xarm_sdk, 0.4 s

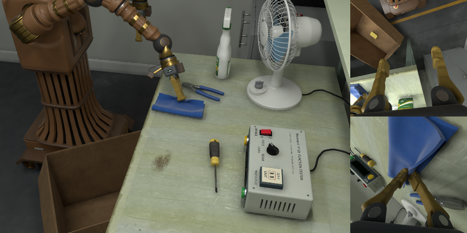R 662 -349 778, 42 -49 -76, 3 85 -53, 2. L 431 -7 843, 0 0 -100, 0 100 0, 100. Camera 834 -1444 1655, -13 74 -66, 98 17 0
right.set_servo_cartesian([661.7, -349.0, 778.0, -145.1, 21.5, -167.4])
right.set_gripper_position(21)
left.set_servo_cartesian([431.0, -7.4, 842.8, 179.9, -0.1, 180.0])
left.set_gripper_position(850)

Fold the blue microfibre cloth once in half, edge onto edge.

right.set_servo_cartesian([661.9, -349.3, 778.2, -145.2, 21.4, -167.5])
right.set_gripper_position(150)
left.set_servo_cartesian([431.0, -7.4, 842.8, 179.9, 0.0, 180.0])
